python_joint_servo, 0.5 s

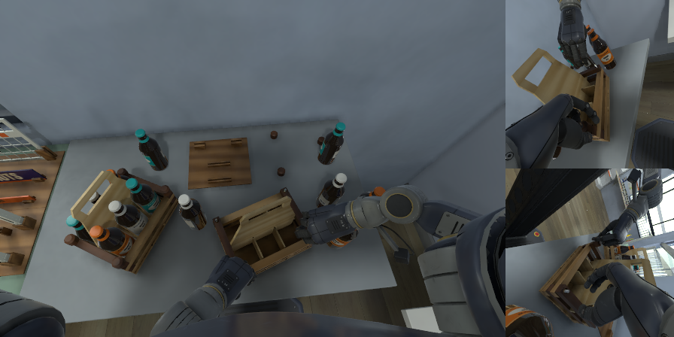R joints 96 70 -135 119 88 -40 -106, 267 -179 147, 40 11 -91, -36 93 -5, 30, tips 15 24 125, 24 69 125, 6 69 125, -10 40 66, -22 39 60. L joints -20 -50 -26 122 -21 -37 1, 158 16 112, 3 -2 -100, -74 67 -4, 0, tips 1 -37 124, 30 -57 125, 7 -43 71, -10 -41 64, -21 -40 58. Torso joints 748. Base. Head -6 60. Camera 96 -8 772, 50 -5 -87, -10 -99 0
right.servo_j([1.678, 1.218, -2.348, 2.073, 1.540, -0.700, -1.844])
right.gripper.move(0.030)
right.move_thumb(0.015, 0.024, 0.125)
right.move_index(0.024, 0.069, 0.125)
right.move_middle(0.006, 0.069, 0.125)
right.move_ring(-0.010, 0.040, 0.066)
right.move_little(-0.022, 0.039, 0.060)
left.servo_j([-0.353, -0.881, -0.449, 2.133, -0.370, -0.637, 0.020])
left.gripper.move(0.000)
left.move_thumb(0.001, -0.037, 0.124)
left.move_index(0.030, -0.057, 0.125)
left.move_middle(0.007, -0.043, 0.071)
left.move_ring(-0.010, -0.041, 0.064)
left.move_little(-0.021, -0.040, 0.058)
torso.move(0.748)
base.move(0.000, 0.000, 0.000)
head.move(-0.100, 1.050)

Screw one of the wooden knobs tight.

right.move_little(-0.021, 0.039, 0.059)
left.servo_j([-0.355, -0.878, -0.446, 2.130, -0.366, -0.636, 0.020])
left.gripper.move(0.019)
left.move_thumb(0.017, -0.023, 0.124)
left.move_index(0.015, -0.071, 0.125)
left.move_middle(0.006, -0.044, 0.071)
head.move(-0.102, 1.049)
